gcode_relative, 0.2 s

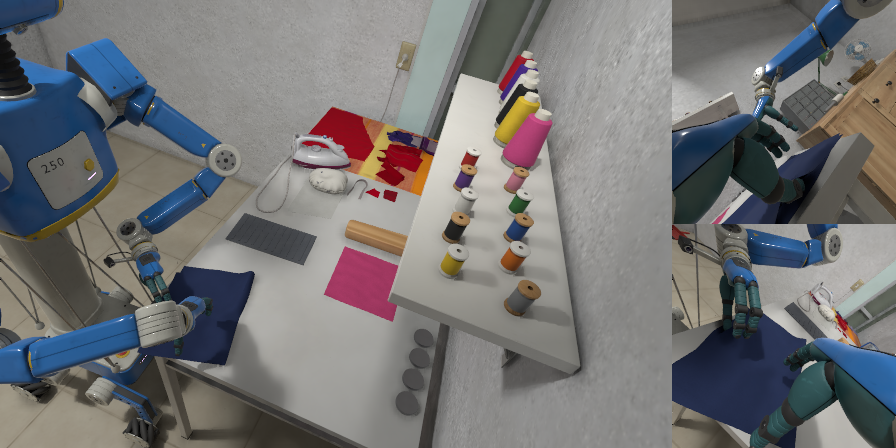R 504 -142 69, 0 0 -100, -3 100 0, 96, tips 15 -11 124, 21 104 125, 4 104 125. L 379 -88 32, 58 -41 -70, -58 39 -71, 46, tips 15 -19 124, 21 -79 125, 4 -80 125. Base. Camera 844 -543 917, -10 73 -68, 94 29 16

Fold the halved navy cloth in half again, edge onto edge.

T1 G91 G1 X1.1 Y-0.2 Z-2.0 A0.0 B0.0 C0.5 S90.4
T1 M100 (thumb) 0.1 8.0 0.8
T1 M100 (index) 0.0 -10.1 0.6
T1 M100 (middle) 0.6 -8.3 -0.4
T2 G91 G1 X0.6 Y0.0 Z2.7 A0.3 B0.2 C-0.1 S63.7
T2 M100 (thumb) -0.1 1.6 0.2
